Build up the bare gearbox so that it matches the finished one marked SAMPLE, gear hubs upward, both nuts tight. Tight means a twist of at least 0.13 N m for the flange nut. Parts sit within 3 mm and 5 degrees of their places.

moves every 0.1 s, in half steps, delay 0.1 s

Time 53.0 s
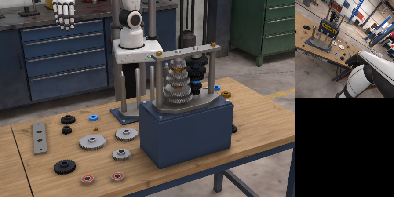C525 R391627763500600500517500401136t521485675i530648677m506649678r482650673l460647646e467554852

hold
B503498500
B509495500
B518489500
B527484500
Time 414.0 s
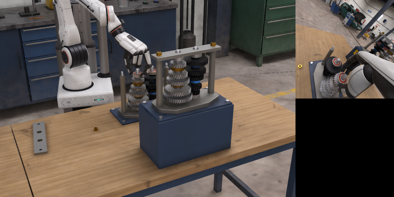C525 R482664673500600500592500460042t521534677i534597678m508597678r486561579l469559572e383578758

Rt500490500i499511500m500511500r500500505l501497508
Rr500498506l500499506
Rt501497500m501504500r500495506l501499503
Rr500497506l501498504
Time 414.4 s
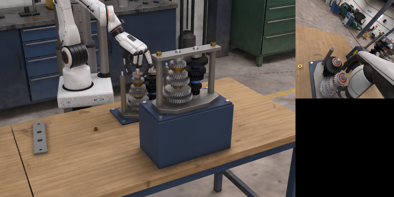C525 R482664673500600500592500460063t521524677i534608678m508608678r486559585l469557578e383578758

Ri500501500r500498505
Rl501500505
Rr500500503l501500502
R499494501l500500502
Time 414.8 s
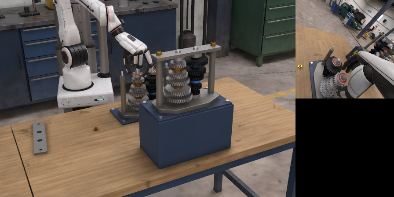C525 R482664673500600500592500460064t521524677i534609678m509609678r486556591l470555583e383578758

R499484501r500501502l500500501
R499472499
R499464499
R499456501
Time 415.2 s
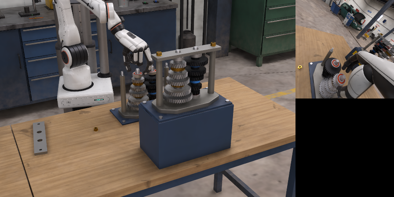C525 R482660673500600500592499460064t521524677i534609678m509609678r486557594l469555585e382578759

R499450501
R497456500
hold
R499494499
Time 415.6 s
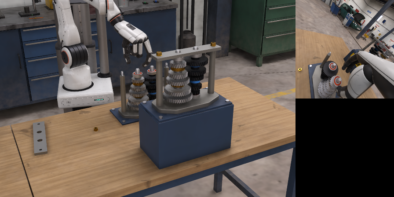C525 R482650673501600500592499460064t522524677i534609678m509609678r486557594l470555585e381579760

hold
hold
R478490486500504500500t500497500i500503500m500504500
R457482470500510500500
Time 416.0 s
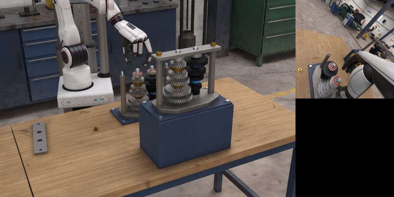C525 R482650673500600500591500460064t522524677i534609678m509609678r486557594l470555585e381579760

R439480460500520500500
R431486458501528501500
R431492458500532503500
R437498460499532501500
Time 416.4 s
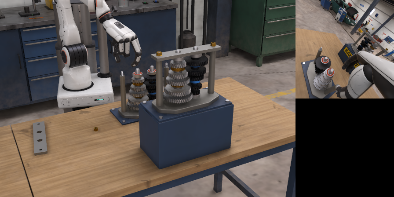C525 R468647665501600501584500445070t521521677i534612678m509612678r486557594l470555585e382580765

R441502464499532501500
R444504467499534501500
R447504469499534504500
R447506472499534504500
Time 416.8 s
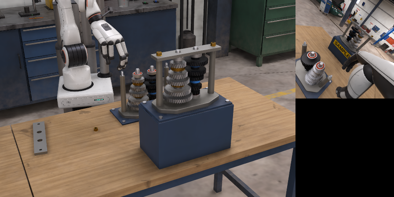C525 R456647657501600500567499426070t521521677i534612678m509612678r486557594l470555585e382581770

R449508473499534501500
R452508473499534501500
R453510475497532503500
R453512475497532503500
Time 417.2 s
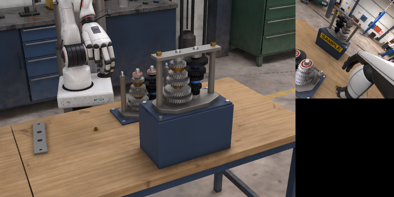C525 R445649651501600500546500411070t521521677i534612678m509612678r486557594l470555585e383582772

R455512476499534501500
R457512476500534503500
R457514476500534503500
R457516476499534501500
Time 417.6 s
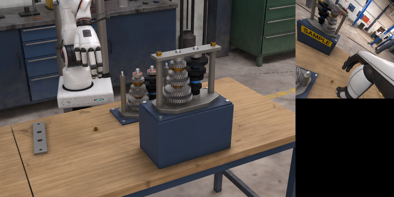C525 R436652646501600500522500403070t521521677i534612678m509612678r486557594l470555585e384582773

R458518479497532503500
R459518480499532504500
R460518478500534503500
R460518478499534501500
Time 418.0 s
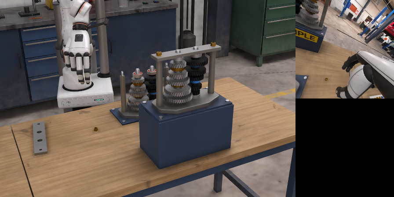C525 R427655642501600500497500400070t521521677i534612678m509612678r486557594l470555585e385581771

R459520480499534501500
R458520481499534501500
R459522480500532503500
R460522478500532503500
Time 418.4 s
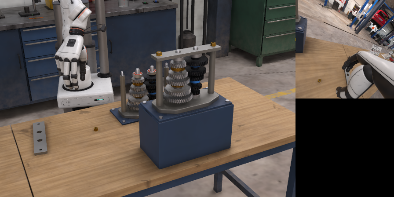C525 R418660638501600500472500404070t521521677i534612678m509612678r486557594l470555585e388580767

R460522478500534503500
R460522478499534501500
R460524478497532503500
R458524479500532503500
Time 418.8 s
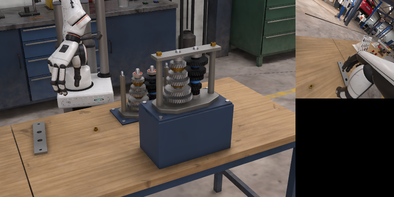C525 R409665633501600500449500414070t521521677i534612678m509612678r486557594l470555585e391578761

R456524477500534503500
R455526479499534501500
R455528479499532501500
R452528476500534503500
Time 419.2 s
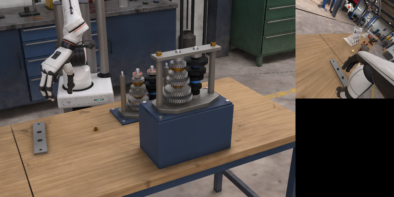C525 R400670629501600500429500430070t521521677i534612678m509612678r486557594l470555585e394576752

R452528473500534503500
R449532473499534501500
R446540474499532501500
R446548474500532503500
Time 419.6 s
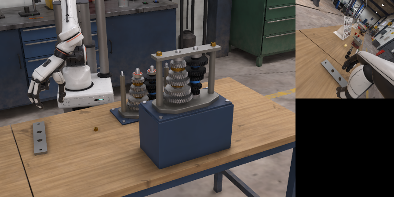C525 R389677623501600500413500450070t521521677i534612678m509612678r486557594l470555585e397576740

R449560476500532503500
R455570479499528501500
R465576485499516501500
R477572490
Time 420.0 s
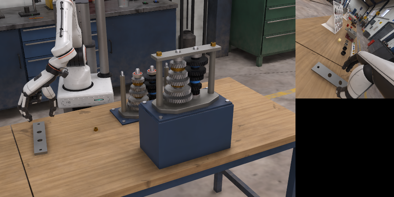C525 R378691618500600501405501470070t521521677i534612678m509613678r486557594l470555585e399578724

R488564495
R493554499
R497540500
R499528501
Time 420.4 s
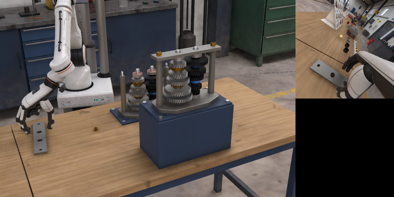C525 R375704617500600501404500471070t521521677i534612678m509613678r486557594l470555585e399580715

R501514501
hold
hold
hold
hold
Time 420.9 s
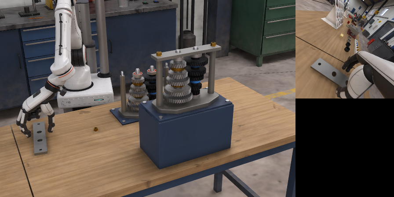C525 R376707616500600500404500471070t521521677i534612678m509612678r486557594l470555585e399581713

R499500501
R496506502
R496514502
R497518500
R499516501
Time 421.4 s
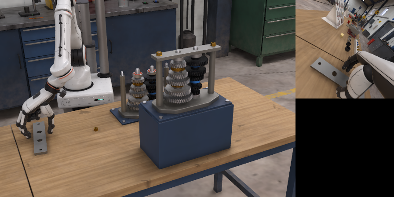C525 R375710616500600500404500470070t521521677i534612678m509612678r486557594l470555585e399581712

R499512501
R499510501
R499508501
R500506503
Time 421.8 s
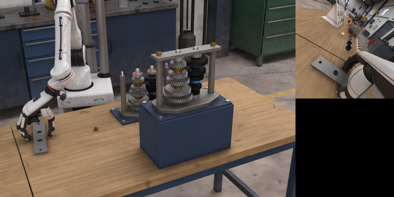C525 R375712616499600500404499470070t521521677i533612678m509612678r486557594l470555585e399582709

R500506503499500499500
Ri500501500
R501504501t500499500
hold
hold
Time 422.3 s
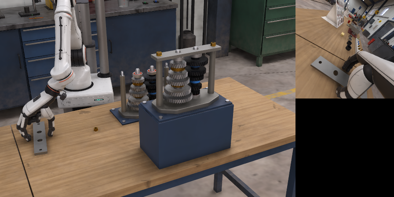C525 R375712616500600499404499470070t521521676i533612678m509613678r486557594l470555585e399582710

R499502501
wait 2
R501504501
hold
Ri501501500
hold
Rt500502500i500497500m500497500
Rt500508500i500491500m500492500
Rt500512500i500488500m500488500
R500502503i500488500m500488500
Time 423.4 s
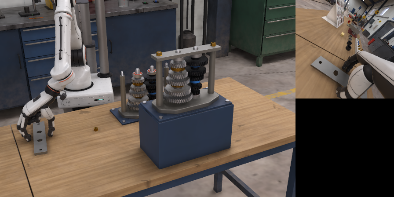C525 R375712616500600499404499470066t521522676i534610678m509609678r486557594l470555585e399582710

Rt500511500i499489500m500490500
R499504501t501500500i499499500m500499500
Rt501511498i499494499m500495498r500500498l501500498
Rt502526493i498488496m499489495r500500496l501501496
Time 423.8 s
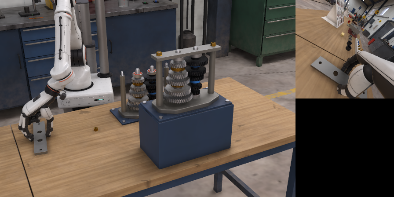C525 R375712616500600499404500470049t521530677i534600679m509600678r486557594l470555585e399582710

Rt504536490i498482495m499484494r500500496
Rm499484494r500500496l501501496
Rt504536490i498480495m500481494r500500496l501501496
Rr500500496
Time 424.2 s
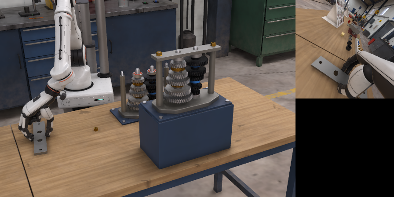C525 R375712616500600499404500470046t521532676i534599678m509599677r486557588l470557579e399582710

Rm499482494r500501496l500501497
R499498501t503536489r500501496l500501497
R500498503
Ri498481495r499501497l500501497
